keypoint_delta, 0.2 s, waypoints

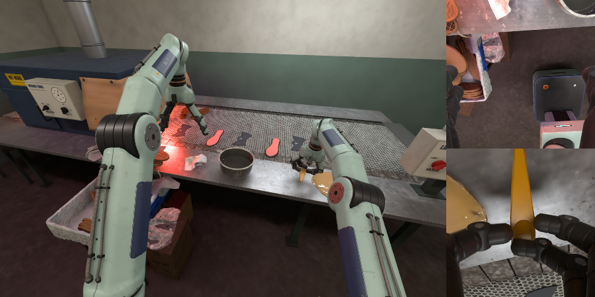R 424 639 718, 3 98 19, -84 -8 53, 9, tips 0 -21 159, 15 23 162, -15 -1 156. L -161 358 660, 0 100 0, 97 0 -25, 152, tips 0 92 177, 15 -91 178, -15 -91 178. Camera 682, 0 57 82, 100 0 0

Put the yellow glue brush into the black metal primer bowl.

R486466498493499505508501495t500509495i500484492m500500500 L500500500
